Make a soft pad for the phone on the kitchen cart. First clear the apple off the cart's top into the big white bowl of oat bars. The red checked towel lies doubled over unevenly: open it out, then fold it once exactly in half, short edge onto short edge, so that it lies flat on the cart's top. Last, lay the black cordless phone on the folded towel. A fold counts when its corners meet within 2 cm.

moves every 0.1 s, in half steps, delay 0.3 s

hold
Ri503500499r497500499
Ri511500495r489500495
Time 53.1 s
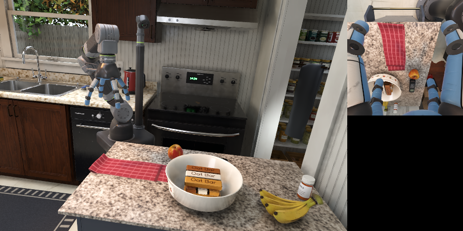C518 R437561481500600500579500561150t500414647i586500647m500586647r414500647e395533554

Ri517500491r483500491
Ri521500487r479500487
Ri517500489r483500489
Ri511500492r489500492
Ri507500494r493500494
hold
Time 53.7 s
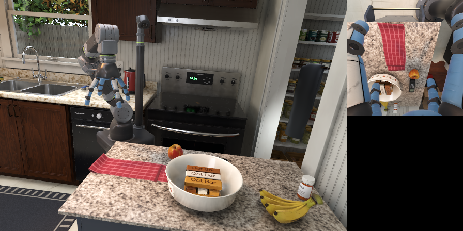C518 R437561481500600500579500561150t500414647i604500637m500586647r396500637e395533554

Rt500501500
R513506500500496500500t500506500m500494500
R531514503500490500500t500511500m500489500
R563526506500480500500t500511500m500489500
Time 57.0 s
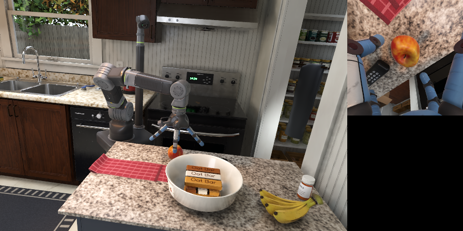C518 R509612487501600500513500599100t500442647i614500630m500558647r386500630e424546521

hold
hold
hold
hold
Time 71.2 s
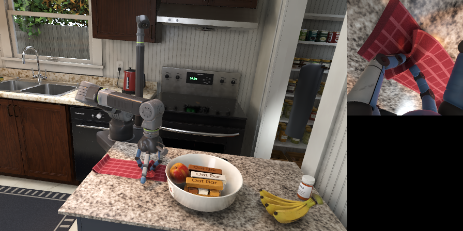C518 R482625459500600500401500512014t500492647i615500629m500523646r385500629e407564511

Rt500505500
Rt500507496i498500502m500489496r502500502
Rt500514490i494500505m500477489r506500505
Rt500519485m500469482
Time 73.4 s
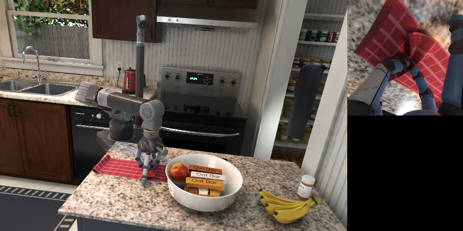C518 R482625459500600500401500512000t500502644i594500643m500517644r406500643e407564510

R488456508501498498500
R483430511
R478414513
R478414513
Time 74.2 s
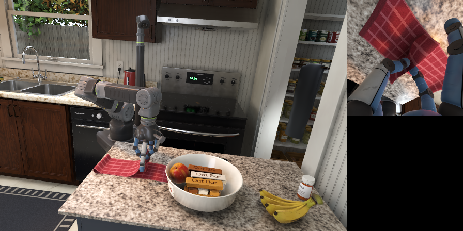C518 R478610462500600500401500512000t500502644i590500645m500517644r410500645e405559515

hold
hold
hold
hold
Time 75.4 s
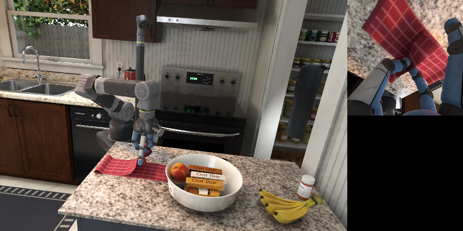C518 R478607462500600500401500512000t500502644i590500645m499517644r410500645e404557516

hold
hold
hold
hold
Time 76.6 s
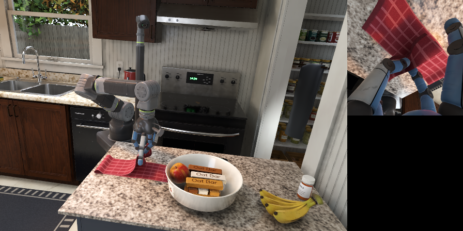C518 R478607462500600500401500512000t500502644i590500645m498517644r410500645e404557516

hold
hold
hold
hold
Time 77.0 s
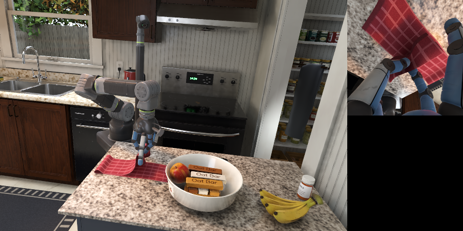C518 R478607462500600500401500512000t500502644i590500645m498517644r410500645e404557516

hold
hold
hold
hold
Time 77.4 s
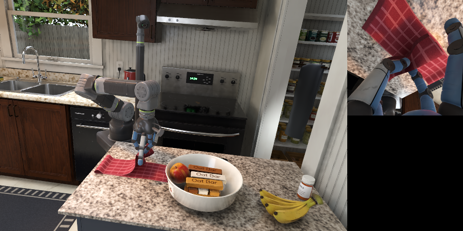C518 R478607462500600500401500512000t500502644i590500645m497517644r410500645e404557516

hold
hold
hold
hold
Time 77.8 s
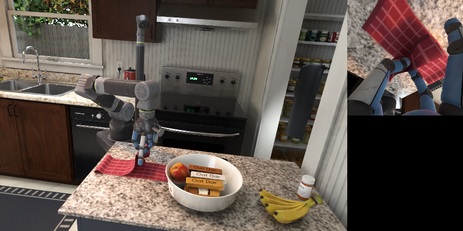C518 R478607462500600500401500512000t500502644i590500645m497517644r410500645e404557516

hold
hold
hold
hold
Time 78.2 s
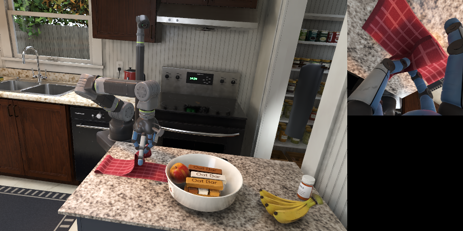C518 R478607462500600500401500512000t500502644i590500645m497517644r410500645e404557516

hold
hold
hold
hold
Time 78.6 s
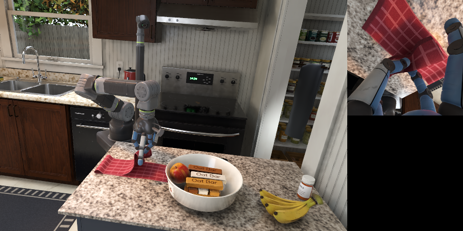C518 R478607462500600500401500512000t500502644i590500645m496517644r410500645e404557516

hold
hold
hold
hold
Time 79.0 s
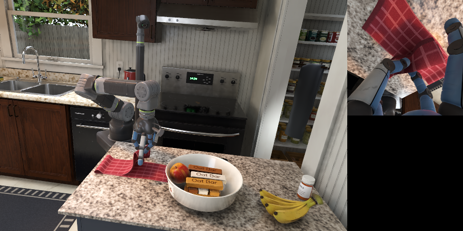C518 R478607462500600500401500512000t500502644i590500645m496516644r410500645e404557516

hold
hold
hold
hold
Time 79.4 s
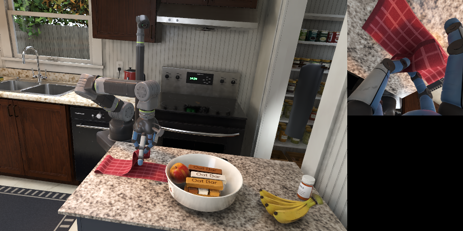C518 R478607462500600500401500512000t500502644i590500645m495516644r410500645e404557516

hold
hold
hold
hold
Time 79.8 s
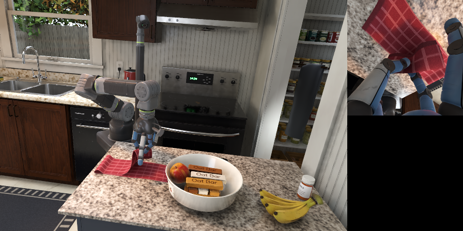C518 R478607462500600500401500512000t500502644i590500645m495516644r410500645e404557516

hold
hold
hold
hold
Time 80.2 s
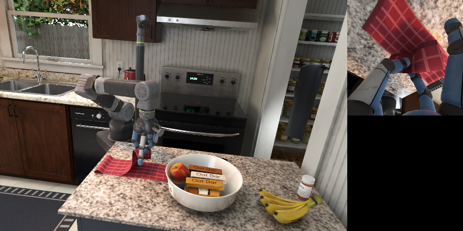C518 R478607462500600500401500512000t500502644i590500645m495516644r410500645e404557516

hold
hold
hold
hold
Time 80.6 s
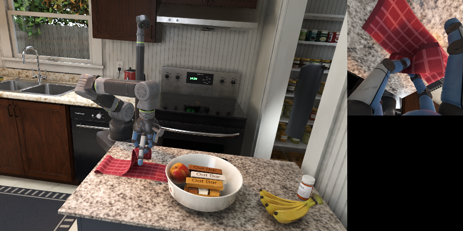C518 R478607462500600500401500512000t500502644i590500645m494516644r410500645e404557516

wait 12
R502480507504508495500
R506458518506518490500
R510430529510530485500
R515412538513538482500
R515400544515542482500
R515396547517542480500
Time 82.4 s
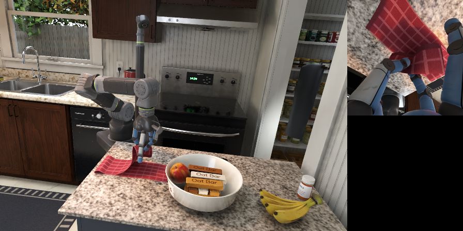C518 R478602465504600503402504519000t500502644i590500645m494516644r410500645e404556517

R515396547518544479500
R517394548518544479500e491476526
R517396548518544479500
R516396550518544479500
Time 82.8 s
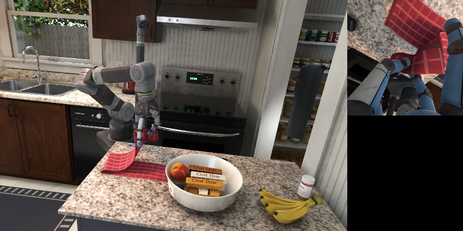C518 R481588471514599508408510539000t500502644i590500645m494516644r410500645e403552521

R517396551518544479500e488478529
R516396553518544479500e486486522
R516398555517544480500e486490520
R515396557517542480500e487496513
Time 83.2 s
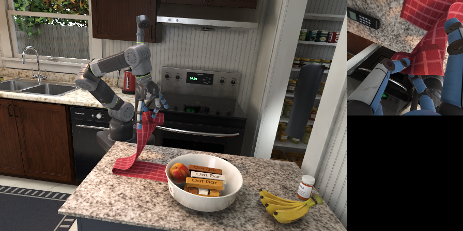C518 R484572478528595512422516561000t500502644i590500645m494516644r410500645e402548525

R517388564517540480500e492488519
R519380568517540480500e498480527
R521374575515540479500e504478527
R523372579514538480500e508474530
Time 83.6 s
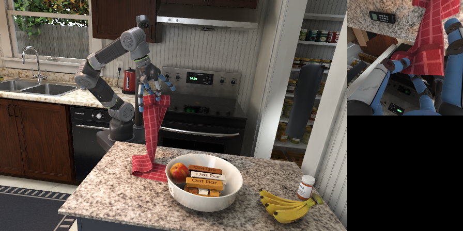C518 R487555487541590512440517578000t500502644i590500645m494516644r410500645e400546529

R520372582515538479500
R520374585517538480500e516468537
R520374585517538480500e522468536
R522374586517538480500
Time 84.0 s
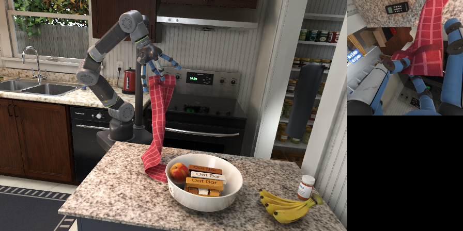C518 R491533500554584508463516592000t500502644i590500645m494516644r410500645e400541534

R522374586515538482500e535462542
R522376583514538480500e542462543
R521382580514538480500
R515396575514536480500
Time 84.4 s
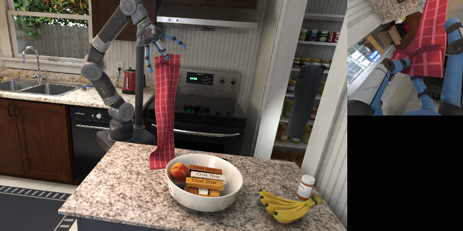C518 R494513513564577502485510598000t500502644i590500645m494516644r410500645e404536541

R503430562512532486500
R490468546509526492500
R481506526506518500500
R477530509502510504500e453510510
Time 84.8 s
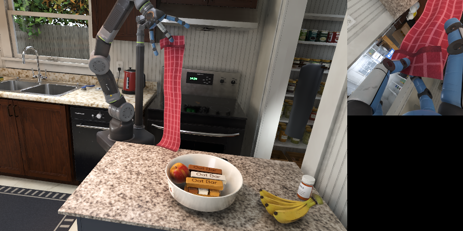C518 R497497524570571495503504600000t500502644i590500645m494517644r410500645e409531546

R475544495e448512519
R474548491499500507500e447504544
R471562478498500509500e446504552
R466582463497502513500e444516526
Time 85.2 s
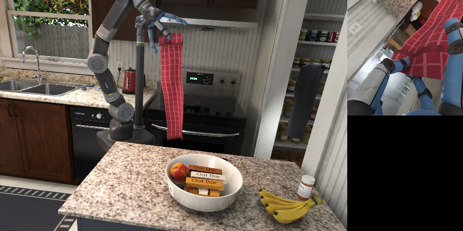C518 R494498528570571489514501599000t500502644i590500645m494517644r410500645e404531551

R462598437496502517500e448532478
R461604415495504522500e460544435
R467602399495504525500e476542425
R473600392494504526500e489534439
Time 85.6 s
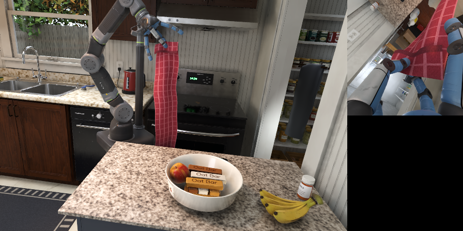C518 R488510522565575488514504599000t500502644i590500645m494517644r410500645e395533556

R474598387492504528500
R476598386492504528500
R474598384494504526500
R473598386494504526500
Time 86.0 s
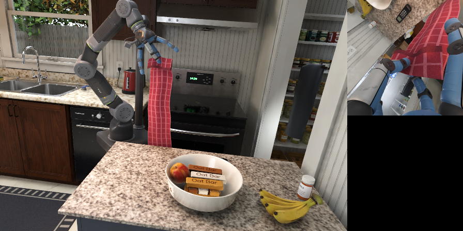C518 R483526506555582484515509598000t500502644i590500645m494517644r410500645e392539545

R473598386492504525500
R473598386492506525500
R473598386494506523500
R472600387494504523500
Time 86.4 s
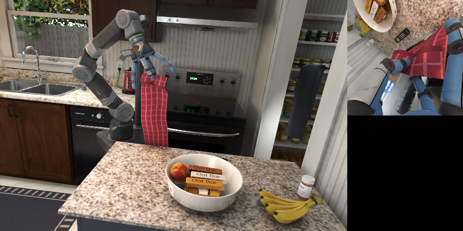C518 R480539490544588481515513598000t500502644i590500645m494517644r410500645e392541542

R473600389493504520500
R473600389495504519500
R473602389495504519500
R473602389496502517500
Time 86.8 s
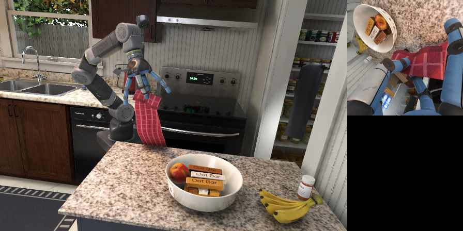C518 R474557470531592477516519597000t500502644i590500645m494516644r410500645e394544535

R472602390493502518500e524518462
R470602389494502516500
R470602389493504518500
R472600387495504519500
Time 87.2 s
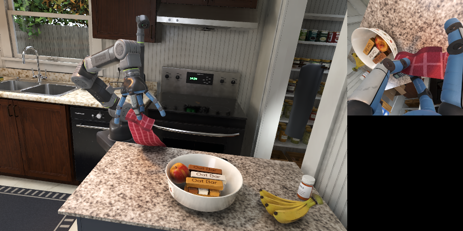C518 R471571455522594475515522596000t500502644i590500645m494516644r410500645e396547530

R475594393493504518500
R475588399494502516500
R478576408494502513500
R480568415495502512500
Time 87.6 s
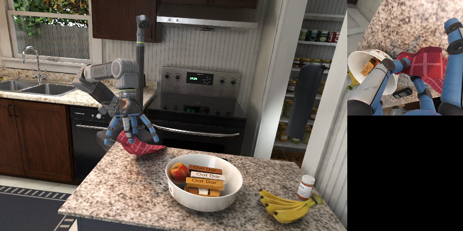C518 R465589435512595472514527595000t500502644i590500645m494516644r410500645e402553521

R482560422497502510500
R483556423496502507500
R484556426496502507500
R482554425495502509500
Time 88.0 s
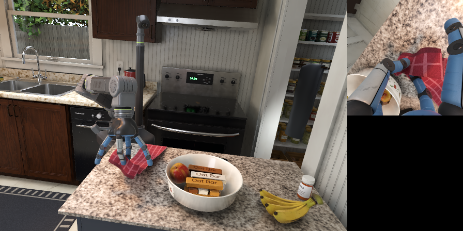C518 R462600421505595470513530595000t500502644i590500645m494516644r410500645e408559513

R482554425495502509500
R483552423495502509500
R485548430496502507500
R488542440496502507500
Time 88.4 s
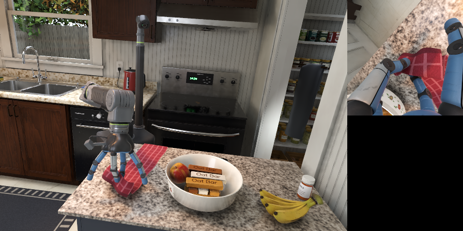C518 R460608410501595468513531594000t500502644i590500645m494516644r410500645e412564509

R489530457
R495518475
hold
hold
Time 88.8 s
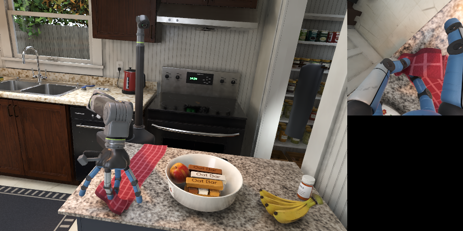C518 R457616399497594467512533593000t500502644i590500645m494516644r410500645e424573503

hold
R500500500
hold
hold
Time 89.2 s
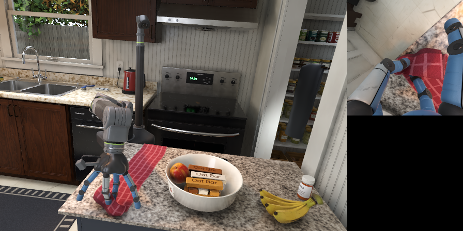C518 R457617398496594466512534593000t500502644i590500645m494516644r410500645e425574502

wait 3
R499500492496500502500
R499500486493498502500
R499500486493498502500
hold
R501500496
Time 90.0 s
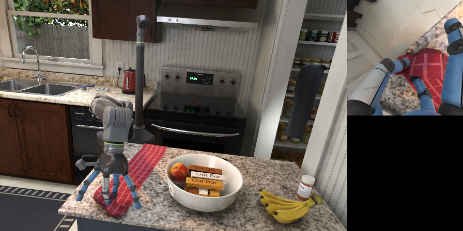C518 R456617397496593465512536593000t500502644i590500645m494516644r410500645e425574502

R501500498499500502500
hold
hold
hold
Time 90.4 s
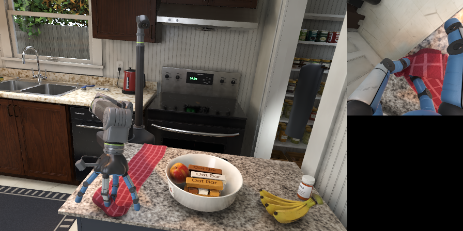C518 R456617396496593463511537592000t500502644i590500645m494516644r410500645e425575502

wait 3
Rt500512491i502500499m506478487r498500499
Rt500493499i512500494m506493495r488500494
Rt500474503i517500490m506511501r483500490
Rt500470503i516500490m506518503r484500490
Rt500473502i512500491m502520504r488500491
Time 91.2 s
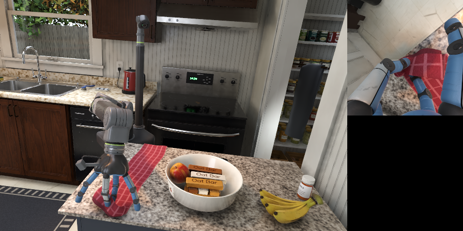C518 R457617396495593463511538592000t500502644i591500645m494516644r409500645e425574502

Rt500485500i510500492r490500492
Rt500493500m500505500
Rm500501500
hold
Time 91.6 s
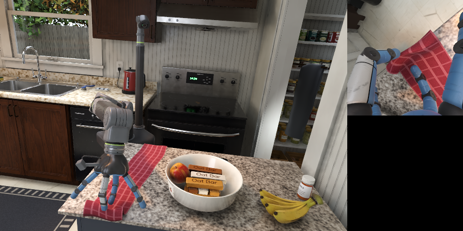C518 R457617396495593463511538592041t500473647i608500635m500530646r392500635e425574502

hold
hold
hold
R499496502
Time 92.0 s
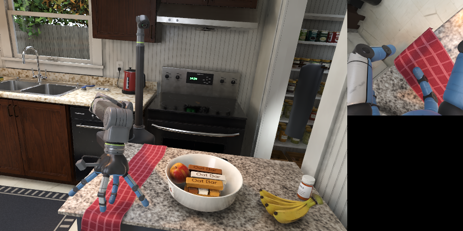C518 R457617396495593463511538592052t500466647i614500629m500534646r386500629e425574502

R501478511494500500500
R504458524489500501500
R507438545480502502500
R510430563476502504500
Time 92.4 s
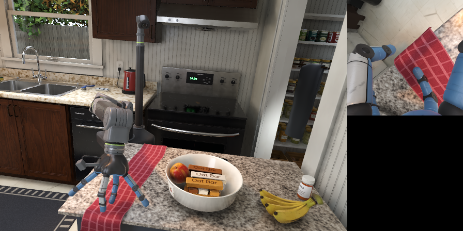C518 R456616396495593463511538592052t500466647i614500629m500534646r386500629e424574502

R518436591477502502500e413410573
R526452616480502502500e422410581
R533472638486502501500e434414588
R537488649487504503500e450416591
